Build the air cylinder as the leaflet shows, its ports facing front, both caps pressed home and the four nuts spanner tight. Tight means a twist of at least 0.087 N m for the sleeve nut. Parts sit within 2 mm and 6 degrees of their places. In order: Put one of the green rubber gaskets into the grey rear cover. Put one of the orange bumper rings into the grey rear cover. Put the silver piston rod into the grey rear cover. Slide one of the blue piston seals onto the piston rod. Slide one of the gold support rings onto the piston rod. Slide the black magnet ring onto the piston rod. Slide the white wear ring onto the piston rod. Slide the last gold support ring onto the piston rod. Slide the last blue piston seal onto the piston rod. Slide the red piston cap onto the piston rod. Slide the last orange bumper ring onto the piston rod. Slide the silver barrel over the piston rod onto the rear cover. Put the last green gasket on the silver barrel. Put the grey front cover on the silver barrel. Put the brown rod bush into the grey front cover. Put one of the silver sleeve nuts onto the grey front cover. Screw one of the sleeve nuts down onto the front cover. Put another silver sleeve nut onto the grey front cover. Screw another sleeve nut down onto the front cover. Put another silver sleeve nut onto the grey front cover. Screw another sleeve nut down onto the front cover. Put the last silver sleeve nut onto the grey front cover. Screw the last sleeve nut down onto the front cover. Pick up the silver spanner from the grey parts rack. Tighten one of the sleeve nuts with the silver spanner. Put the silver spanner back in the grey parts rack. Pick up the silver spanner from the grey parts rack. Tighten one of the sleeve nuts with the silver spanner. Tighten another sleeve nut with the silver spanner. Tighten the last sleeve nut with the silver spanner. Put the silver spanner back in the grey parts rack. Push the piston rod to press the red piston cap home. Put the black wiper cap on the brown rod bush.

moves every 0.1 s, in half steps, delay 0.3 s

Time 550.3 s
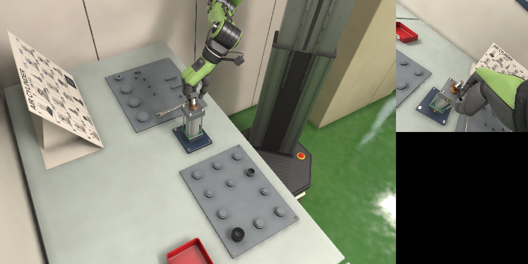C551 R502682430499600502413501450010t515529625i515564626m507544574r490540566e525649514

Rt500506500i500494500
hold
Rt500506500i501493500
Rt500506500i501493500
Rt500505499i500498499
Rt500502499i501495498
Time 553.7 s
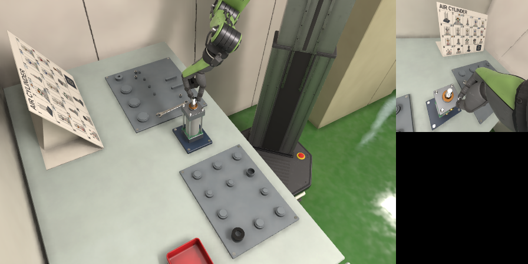C551 R502682430509595471411521540000t515536625i517556626m507545562r490543556e528652505

hold
hold
R504500498500500500500t503512496i501488496
Rt501504499i500496499
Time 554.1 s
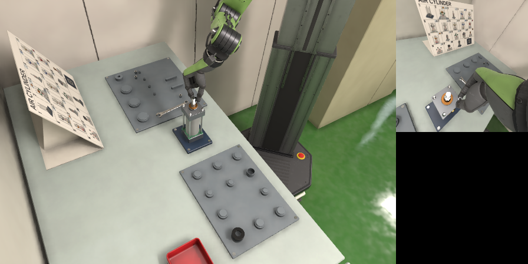C551 R502682430506594467418524553000t515536625i517556626m507545562r490543556e529652503

Rt500499500i500501500
R504502498t500498500i501502500
Rt500497500i500503500
Rt500496500i500503500
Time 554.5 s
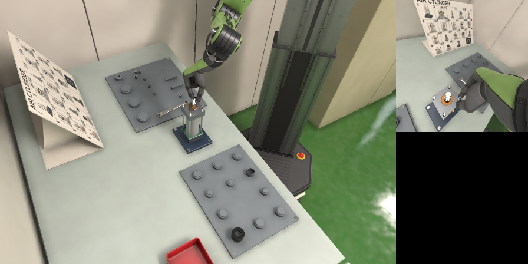C551 R503682430506594467418524553001t515535625i516558627m507545562r490543556e529652503

Rt500495500i499506499m500499505r500498504
Ri498505498m500499504r500499505
Ri499503499m500499507r500499505
Ri499500500m500500503r500499506
